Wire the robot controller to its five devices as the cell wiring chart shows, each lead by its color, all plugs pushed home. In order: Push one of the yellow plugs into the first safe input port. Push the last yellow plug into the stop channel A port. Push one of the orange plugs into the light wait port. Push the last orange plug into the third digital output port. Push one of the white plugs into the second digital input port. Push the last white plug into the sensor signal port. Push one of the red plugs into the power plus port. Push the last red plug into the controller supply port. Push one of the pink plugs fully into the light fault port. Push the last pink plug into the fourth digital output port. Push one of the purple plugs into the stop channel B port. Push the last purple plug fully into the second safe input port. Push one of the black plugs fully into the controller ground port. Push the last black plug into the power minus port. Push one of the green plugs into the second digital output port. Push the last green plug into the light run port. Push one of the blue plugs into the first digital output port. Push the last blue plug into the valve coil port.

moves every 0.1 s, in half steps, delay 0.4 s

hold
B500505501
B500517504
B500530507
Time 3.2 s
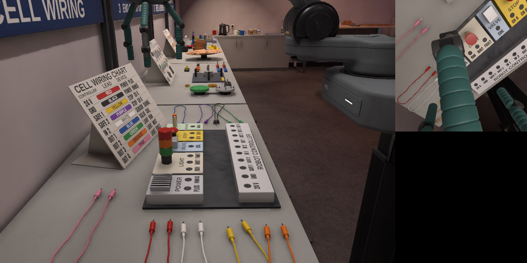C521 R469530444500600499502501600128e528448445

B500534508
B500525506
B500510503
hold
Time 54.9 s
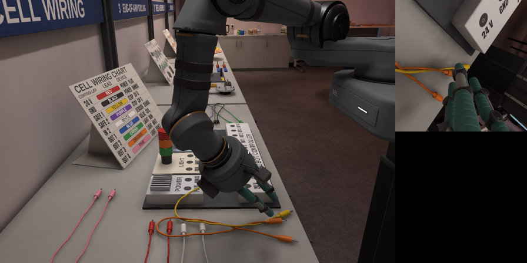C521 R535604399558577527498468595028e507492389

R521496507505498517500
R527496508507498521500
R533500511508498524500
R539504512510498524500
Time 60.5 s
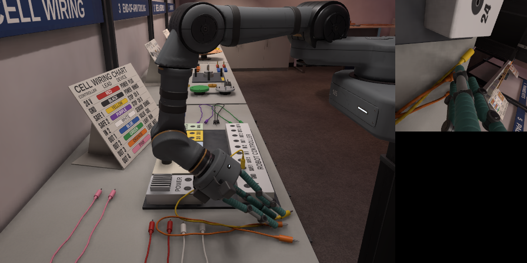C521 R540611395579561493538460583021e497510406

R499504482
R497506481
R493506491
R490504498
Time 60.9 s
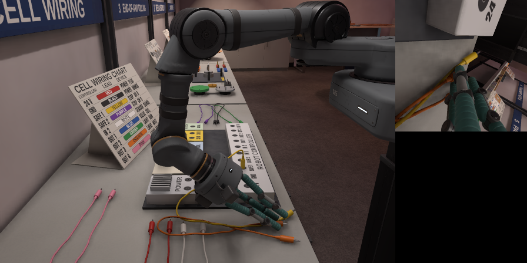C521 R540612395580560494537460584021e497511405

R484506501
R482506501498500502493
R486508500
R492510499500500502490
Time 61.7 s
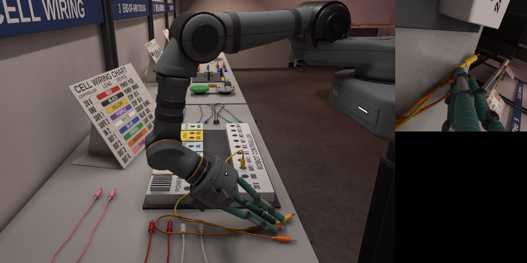C521 R538612392580559494537459584017e496513404

R494510501499498504500
hold
hold
R498500502
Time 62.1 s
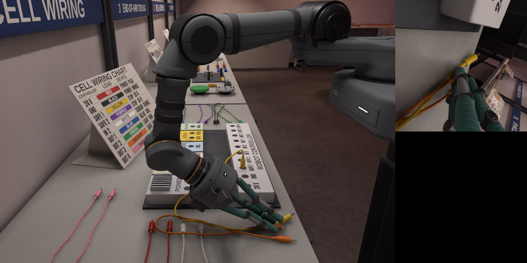C521 R538612392581559493537459584015e496513404

R499492504499498504500
R499482504500496502500
R499476504500494500500
R496476514500490500500
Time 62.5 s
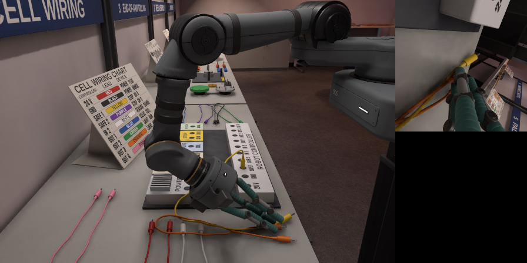C521 R538612392581559494536459584015e496513404

R490480523500486500500
R485488530500482500500
R484498536500482498500
R486508534500482498500
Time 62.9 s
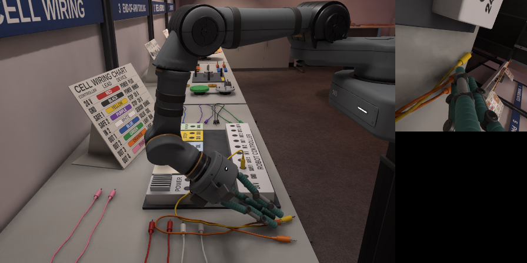C521 R537609393580560496535460585015e497508404

R487516530500482500500
R491522519502486500500
R496524510502490500500
R499522504
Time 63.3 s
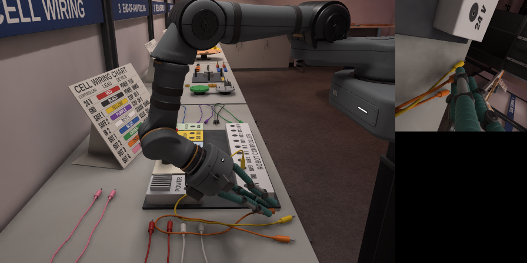C521 R535606399580560505524461589015e496507404

R500516500500498502500
hold
R500502500500500500511
hold
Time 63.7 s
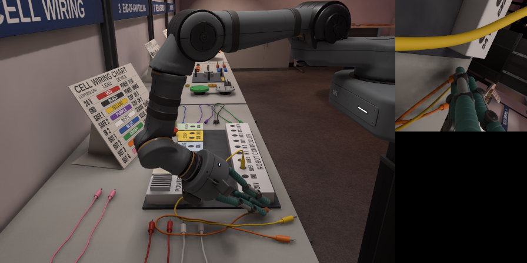C521 R533611404579560514514460590015e496513402

hold
hold
R498498500500500502500
R494484499499498504500
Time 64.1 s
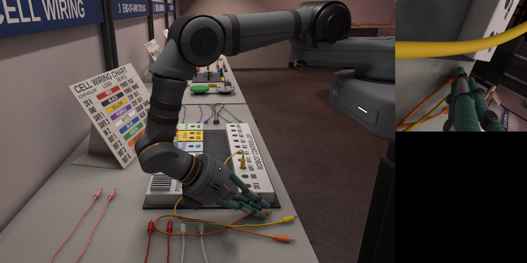C521 R533612404579560515514460590017e496514402

R488470496497496506500
R477468492496494514500
R465472488495490519503e519442495
R463482488495488521503
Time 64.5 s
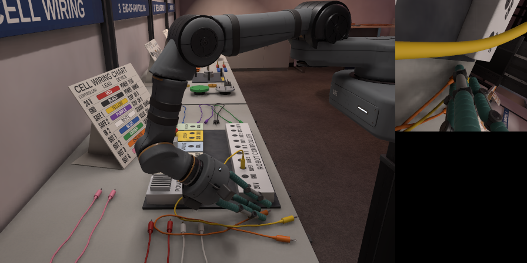C521 R533612404578560515514460591026e496513402

R465490488495490519500
R471496491498494514500
R477498492499496508500
R486500496
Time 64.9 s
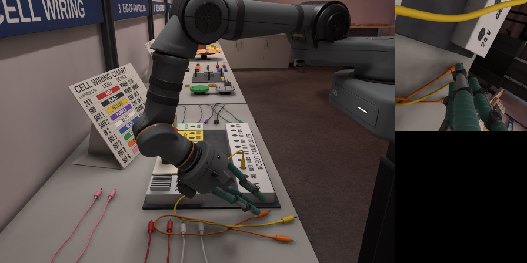C521 R528606402571568516513464592027e498502401

hold
hold
hold
R507496497500500502494
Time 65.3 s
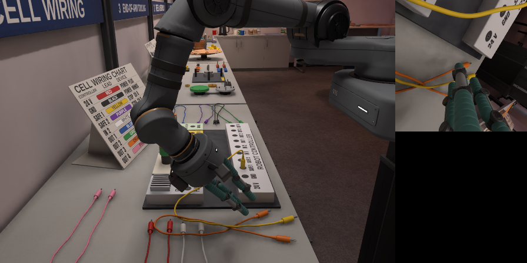C521 R521604400562576518512468594029e501496400

R513492494500502502500
R528490490500504500500
R542494489500506498500
R547498487500506498500
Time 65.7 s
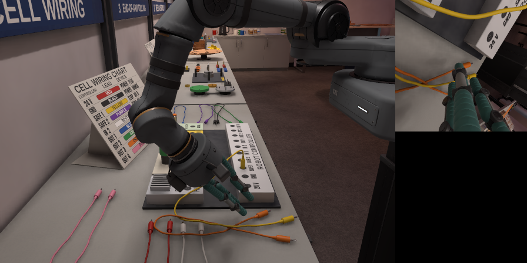C521 R521604400562577518512468594029e501496400

R545502487500504498500
R532506491
R519510497500502500500
hold
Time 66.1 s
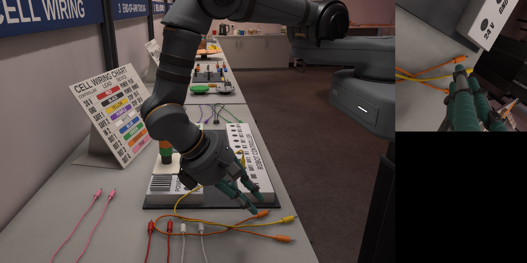C521 R528603398562577517515468594023e503493398

R502502500
hold
hold
R506502501501498496505
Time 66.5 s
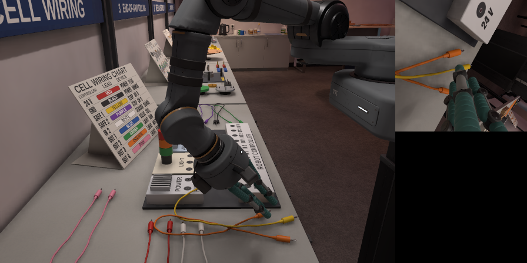C521 R534604396562577516516468593023e505492396

R512508502501496492500
R522514504504494486500
R530518505507492481500
R534520505507490479500
R536522506505490479500
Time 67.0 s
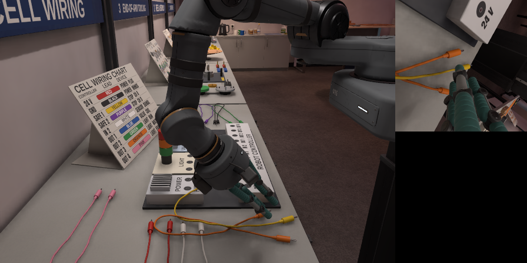C521 R535604396563576516515467593023e505493396

R530518505505492483500
R520514503504494486500
R510514502
R504516501
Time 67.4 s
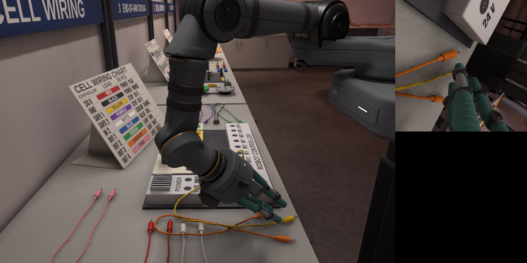C521 R541608397571566523505462592028e503503391

R500510500
R500510500500498502490
R500510500500498502490
R500512500500500502490
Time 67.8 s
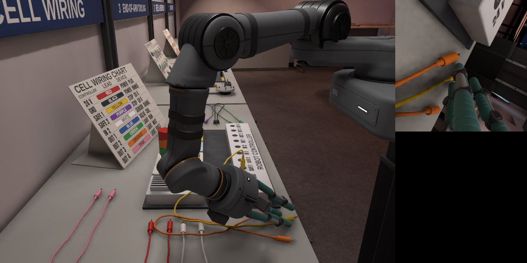C521 R545612398577557528497459591028e503513387

R500510502500500502489
hold
R499506508
R499506506500498502492
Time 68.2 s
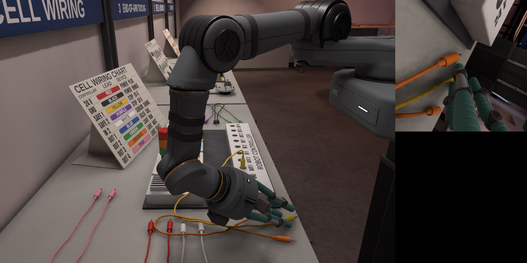C521 R545612398577557529497459591025e503514387

R499506506500498502492
R499506506502498502492
hold
hold
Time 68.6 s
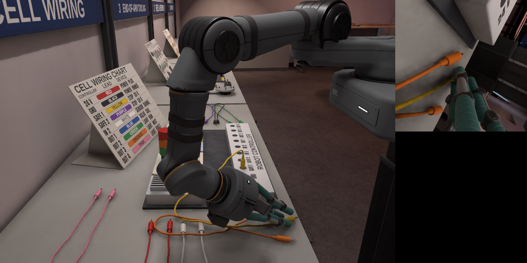C521 R545613397577557528497459591016e503514387

hold
R499492508
R496476512499498504500
R494452511499502508500
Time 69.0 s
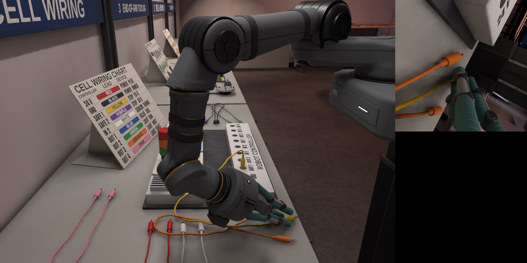C521 R545613398577557528497459591016e503514387

R492434513498504510500
R487416518498504512500
R482406525499506516500
R476404535499508520500
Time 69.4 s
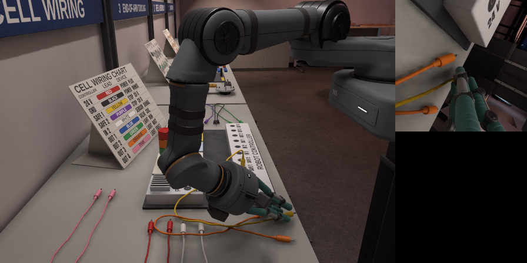C521 R545609399575559528497460591016e503511387

R471410544498510524500e550386581
R465422551498510528500
R460434558497510530500
R456450562497508532500
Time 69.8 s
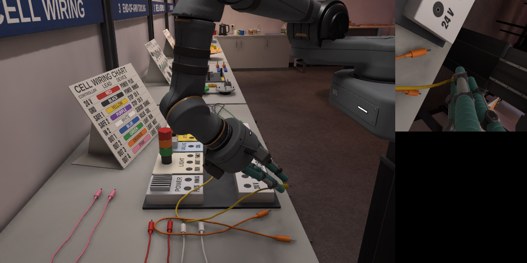C521 R541590404568569524507462592016e507487395

R453466563497508534500
R452478569498506536500
R449488575498506536500
R449496577498504536500
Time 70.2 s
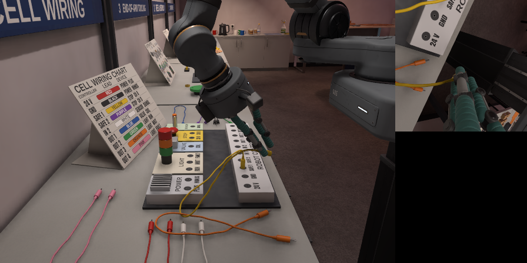C521 R533574416551584516523469592016e520463415

R449498579500504536500
R448500583500504536500
R448502585498504538500
R451502587498504538500
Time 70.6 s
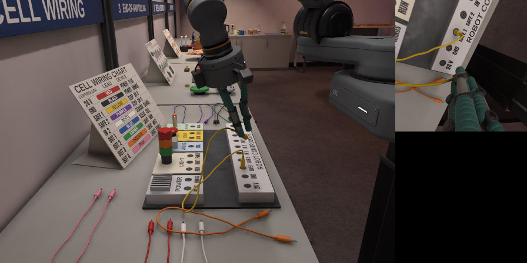C521 R522570431527595511535479591016e533451432

R457502590498504538500
R461502593496504538500
R462502595496506538500
R468502598496506536500
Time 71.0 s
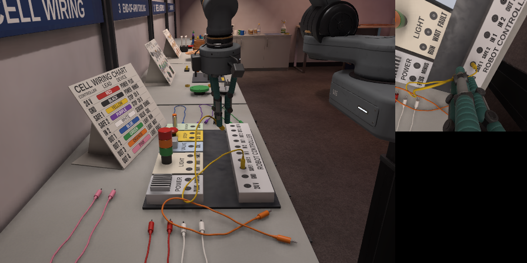C521 R511570450500600510542491590016e542448445

R472504599494506536500
R476512601495506534500
R476522601493504531500
R477540593491502529500
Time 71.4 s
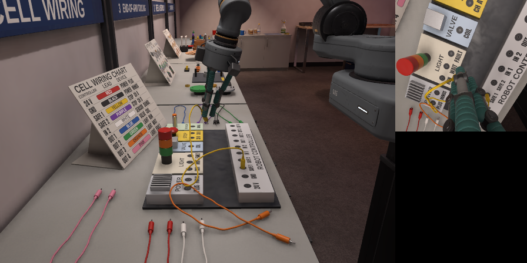C521 R502571471473596507546506589016e550448459

R480558584492502523500
R486566565495502515500
R489564543497500508500
R492550525497500504500
